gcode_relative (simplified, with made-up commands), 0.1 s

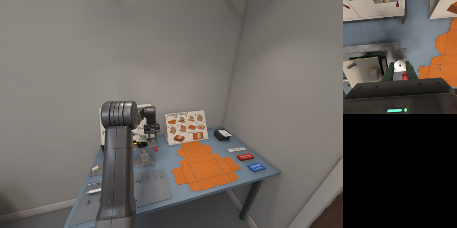R 537 -394 192, 0 0 -100, -41 -91 0, 31. Camera -97 -59 708, 71 -58 -40, -63 -78 0

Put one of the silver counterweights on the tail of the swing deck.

G91 G1 X0.6 Y-0.8 Z-3.0 A0.0 B0.0 C0.0 S0.0
